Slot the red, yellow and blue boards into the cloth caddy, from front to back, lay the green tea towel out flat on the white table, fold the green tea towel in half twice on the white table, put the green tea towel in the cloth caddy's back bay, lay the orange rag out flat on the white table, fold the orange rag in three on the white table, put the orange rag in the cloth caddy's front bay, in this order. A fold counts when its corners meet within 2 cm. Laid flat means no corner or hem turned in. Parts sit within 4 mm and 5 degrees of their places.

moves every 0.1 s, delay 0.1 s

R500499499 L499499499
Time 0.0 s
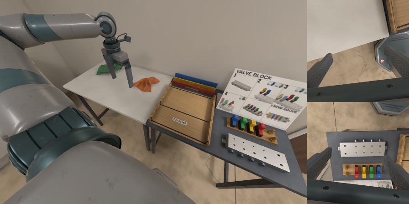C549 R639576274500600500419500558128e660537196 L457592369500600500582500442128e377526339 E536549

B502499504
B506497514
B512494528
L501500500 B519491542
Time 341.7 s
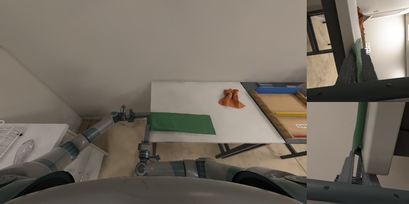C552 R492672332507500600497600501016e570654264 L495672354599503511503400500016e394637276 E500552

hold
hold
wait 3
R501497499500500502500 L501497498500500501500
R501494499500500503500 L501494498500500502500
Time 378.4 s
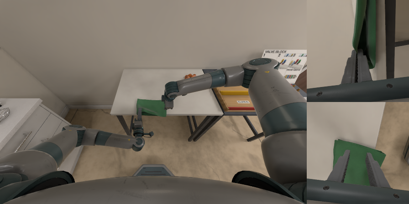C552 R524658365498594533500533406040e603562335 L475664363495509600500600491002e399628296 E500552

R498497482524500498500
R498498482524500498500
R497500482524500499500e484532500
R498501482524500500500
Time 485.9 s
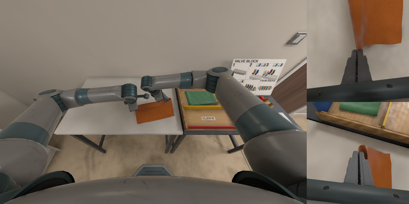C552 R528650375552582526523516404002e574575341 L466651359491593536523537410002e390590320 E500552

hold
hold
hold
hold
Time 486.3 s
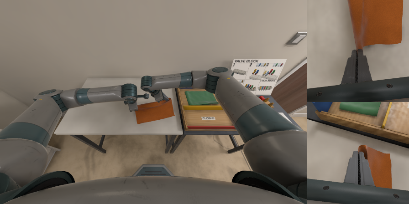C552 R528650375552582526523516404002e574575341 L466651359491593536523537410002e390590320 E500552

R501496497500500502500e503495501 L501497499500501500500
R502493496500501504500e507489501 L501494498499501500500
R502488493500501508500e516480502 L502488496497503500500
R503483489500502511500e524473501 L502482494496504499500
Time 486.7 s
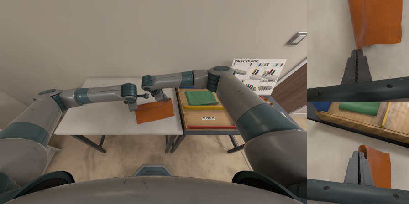C552 R528649375550583526522517404002e575573341 L467650358491593535523536410002e390590320 E500552

R503478485499502515500e532469500 L502477492495505499500
R503474481498502518500 L503473491494505499500
R503472478498503518500 L503471490493506499500
R504471475498503518500 L504470490493507499500
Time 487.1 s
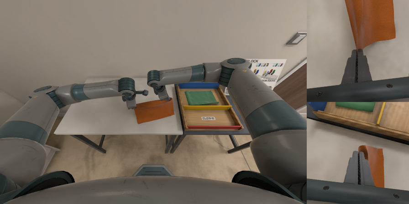C552 R529643371536590525517520403002e584564341 L467643356494595531518531407002e388586321 E500552

R505472472498504516500 L505471490493508499500
R506473470498504514500 L505472491494508499500
R506474468497504513500e536491487 L505474490494508500500
R506475468497504512500 L504474490495508500500
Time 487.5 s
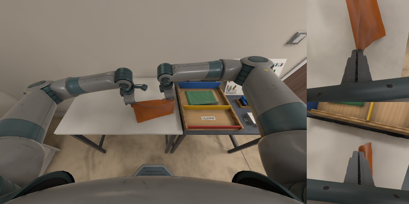C552 R530634362521595522510520403002e598561337 L468634354497597524511524404002e387580323 E500552

R506477470498504511500 L505476491495507500500
R506480473498503510500 L505479492495507500500
R504484479498503508500 L504484494
R503489486 L503489495497504500500
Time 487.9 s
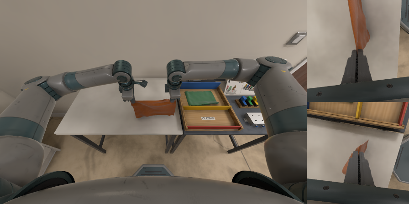C552 R532628353510598519504519402002e608559333 L470628351499598519503519402002e388576325 E500552

R502493492499501503500
hold
hold
hold
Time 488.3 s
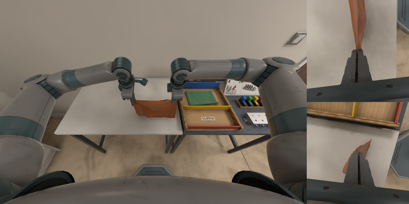C552 R532626351507598518502518402002e612558331 L470626351499599517500517401002e388574326 E500552

hold
hold
hold
B496500500
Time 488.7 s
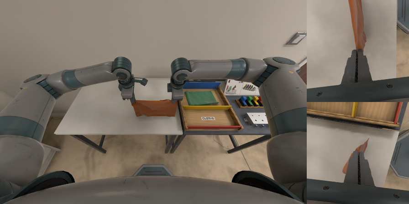C552 R532626351507598518502518402002e612558331 L470626351499599517500517401002e388574326 E500552

B485500500
L500498497 B470500500
B457500500
R500496493 L500495493 B448500499
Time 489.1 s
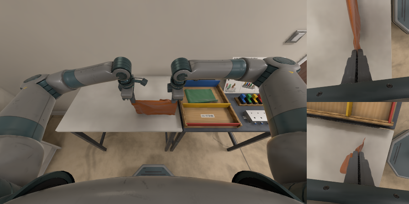C553 R532626349507598517502517401002e612558331 L470626349500599516500516401002e388574325 E500552

L500497496501500500500 B444500499
B447500500
B455500500
B467500499
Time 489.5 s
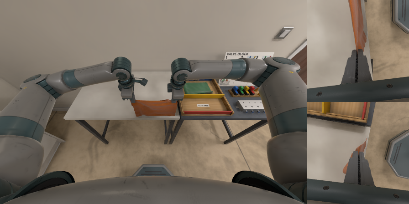C552 R532625351507598519502518402002e612558336 L470625351499598518500518402002e388574330 E500552

B482500499
hold
hold
hold
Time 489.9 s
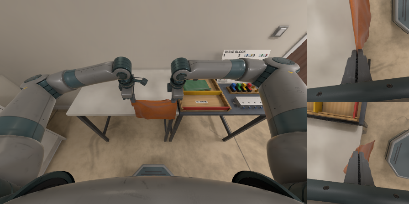C552 R532626352507598518502518402002e612559332 L470626352499598517501517402002e388574326 E500552

hold
hold
hold
hold
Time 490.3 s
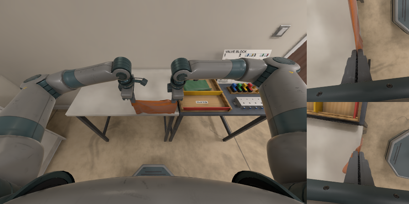C552 R532626351507598518502518402002e612558332 L470625350500598517500517402002e388574326 E500552

hold
hold
hold
hold
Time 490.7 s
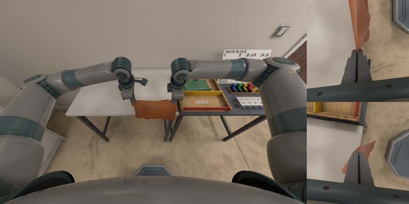C552 R532626351507598518502518402002e612558331 L470626351500599517501517401002e388574325 E500552

hold
hold
hold
hold
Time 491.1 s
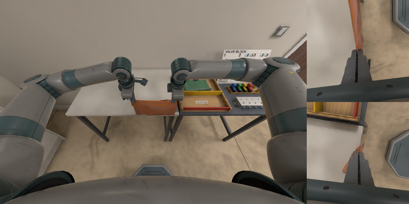C552 R532626351507598518502518402002e612558331 L470626351500599517501517401002e388574326 E500552

hold
hold
hold
hold
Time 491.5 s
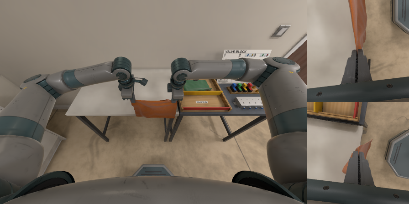C552 R532626351507598518502518402002e612558331 L470626351500599517501517401002e388574326 E500552

hold
hold
hold
hold
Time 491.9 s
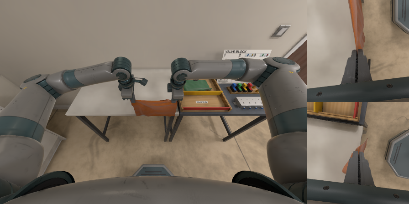C552 R532626351507598518502518402002e612558331 L470626351500599517501517401002e388574326 E500552

hold
hold
hold
hold
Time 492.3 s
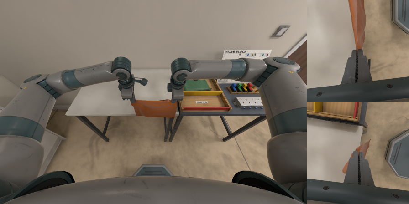C552 R532626351507598518502518402002e612558331 L470626351500599517501517401002e388574326 E500552

hold
hold
hold
hold
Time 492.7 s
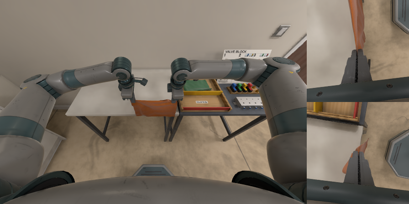C552 R532626351507598518502518402002e612558331 L470626351500599517501517401002e388574326 E500552

hold
hold
hold
hold
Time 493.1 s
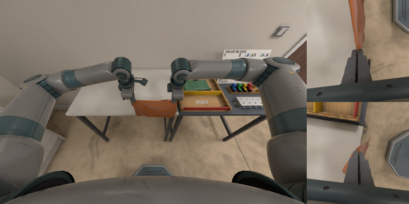C552 R532626351507598518502518402002e612558331 L470626351500599517501517401002e388574326 E500552

hold
hold
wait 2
R500503498 L500503499
R500508497 L500508498
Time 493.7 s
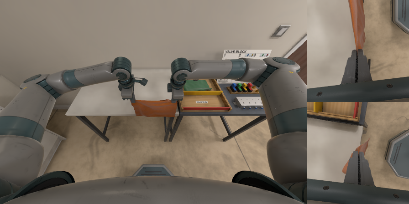C552 R532626351507598518502518402002e612558331 L470626351500599517501517401002e388574326 E500552

R499517496 L500516496
R499524495 L499522495
R498529497 L499527495
R498531499 L498529497
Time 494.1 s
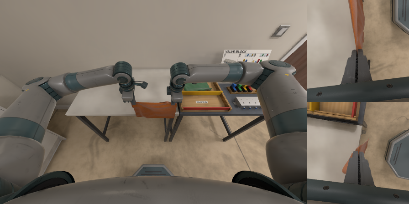C552 R532631350507598518502518402002e612561331 L470631350499599517501517401002e388577325 E500552

R498529506 L498528504
R498525514 L499525512
R498519523 L500519521
R498514529500500500500 L501514526
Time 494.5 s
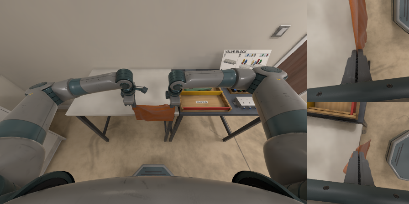C552 R531641353507598518502518402002e611567331 L469640352499599517501517401002e388582323 E500552

R499511531 L501511530
R499509531 L501510532
R500509530 L501509532
R500509529 L500509532
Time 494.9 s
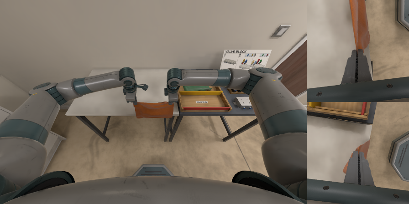C552 R531645362507598517502517401002e609569331 L470644361499599517500517401002e389583323 E500552

R501509529 L500510532
R501509530 L500511531
R501510530e490502504 L499512531
R501511530 L499512531
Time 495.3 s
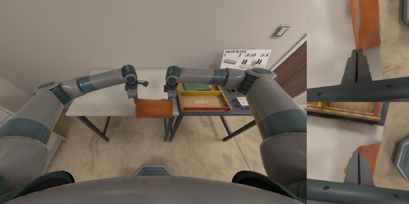C552 R531648372507598517502517401002e606570332 L470647372499599517500517401002e393583325 E500552

R500512528 L499512531
R500512526 L500512529
R501510521 L499510523
R501507515 L500508515
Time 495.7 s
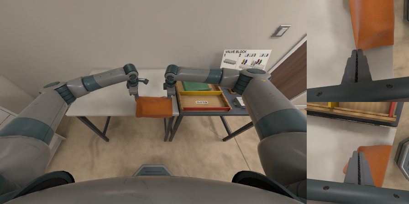C552 R531652381507598517502517401002e603571334 L469652382499599516501516401002e396584326 E500552

R501503508 L500504508
hold
L500499501501500500500
L500499499
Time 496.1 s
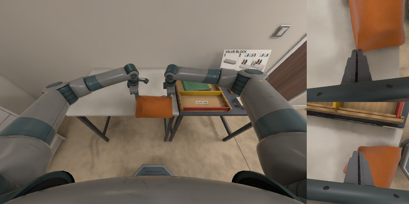C552 R531654384507598518502517402002e601572334 L469654385499599517501517401002e398585327 E500552

L500499499
hold
hold
R500499499
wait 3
R500502500 L500502501
R500506502 L500506502
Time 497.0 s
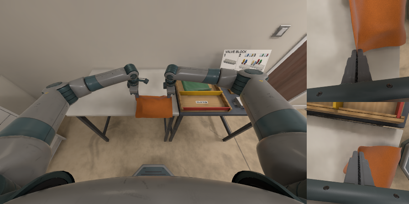C552 R531654384507598518502517402002e601572334 L469654385499598518501518402002e398585327 E500552

R500511506 L500511506500499499500
R500515509 L500515508
R500517510 L500517510
R500518510 L501518510
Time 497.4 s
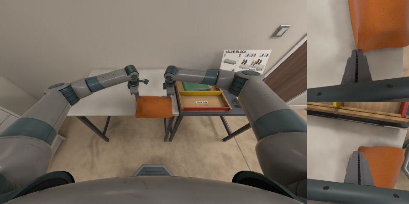C552 R531658386507598517502517402002e600574334 L469657387500598517501517402002e399587327 E500552

R500519509 L501518509
R500520508 L501518508
R500517506 L500516506
R500513504500500501500 L500513504
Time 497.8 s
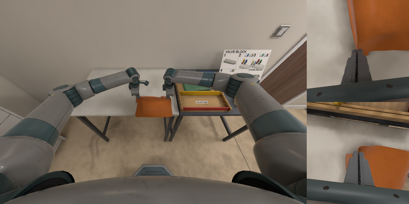C552 R531664390507598517502517402002e597578334 L469664390500598517502517402002e401589327 E500552

L500508502
hold
R500500499500500500500
hold
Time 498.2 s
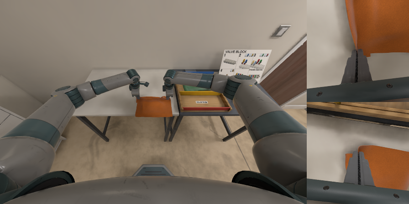C552 R531667390506598517502517401002e597580334 L469667391500598518502518402002e403591327 E500552

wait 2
R500495498501500500532 L500496499500500500532
R500491498 L500491498501500500500
R500484498502500500500 L500484498502500500500
R500479497503500500500e505488502 L500478497504500500500
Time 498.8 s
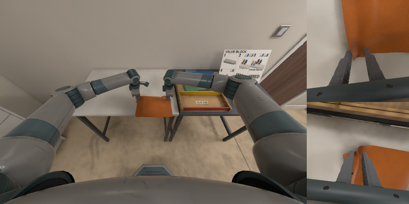C552 R531666390506598518502518402034e597579334 L469666391500598518502518402034e403591327 E500552

R500476496504500500500 L499475497504500500500e492488502
R500475495504500500500 L499475496504500500500
R500477496504500500500 L499478496503500500500
R501482496 L500483496503500500500
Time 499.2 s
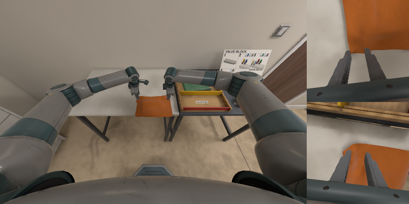C552 R531659390506597521502521402034e599575334 L469659391500598522502522402034e400587327 E500552

hold
R501493498501500500500
L499497499
hold
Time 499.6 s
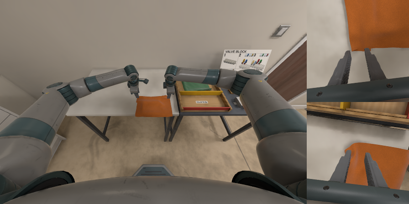C552 R531655389506597524502524403034e601573334 L469655390500597524502524403034e398585327 E500552

R500499499
hold
R500499499500500500528 L500499498500500500528
R500499497501500500500 L501499497501500500500
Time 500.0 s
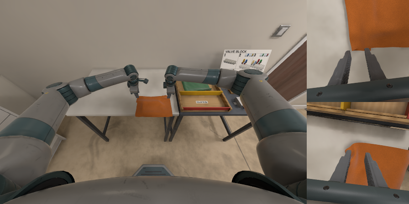C552 R531654389506597524502524403034e601573334 L469655390500597524502524403034e398585327 E500552

R501498494503499500500 L501498494503500500500
R502497489507499501500 L501497489506500500500
R503495484510499501500 L502496482510500500500
R504494477514500502500 L502495475514500501500
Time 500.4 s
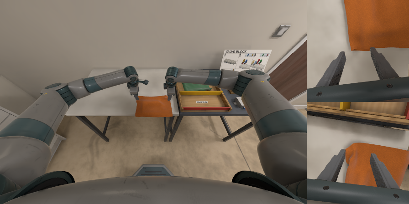C552 R532654387506596528503528404062e603573333 L469654388500596528502528404062e397586326 E500552

R505493471517500502500 L502494468518500501500
R504493467520499503500 L502493465520500501500
R504492465521499503500 L502491463521500500500
R504491465522499503500 L502491462521500500500
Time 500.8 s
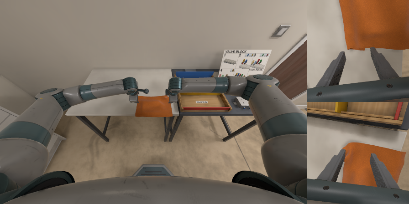C552 R533652379503589546503546411062e611575329 L470652379499589546501546411062e391589322 E500552

R503492466522499503500 L501491462522500500500
R502495466522499503500e511525484 L501493463522500500500
R502499467522499502500 L501495465522500500500
R501503467523500502500 L502500467522500500500
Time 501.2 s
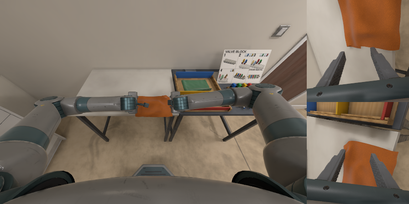C552 R534650369500575566502566425062e617582323 L470650368499575566501566425062e387596316 E500552

R500507467523500501500 L502505468523500500500
R500511467523500501500 L501511468523500500500e504534477
R500513468523500500500 L500515468523500500500
R500515468523500500500 L500516468523500500500
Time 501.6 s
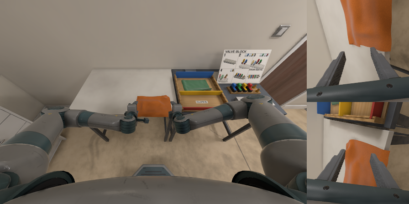C552 R535653359499557582501582443062e617594318 L470652358499557582501582443062e387607309 E500552

R500515468523500500500e490547474 L499517468523500500500
R500515470523500500500e492549467 L499516470523500500500
R500515474523500501500e495549461 L499516474523501500500e506534468
R500522479522500501500e496549455 L501521479522501500500e507535465
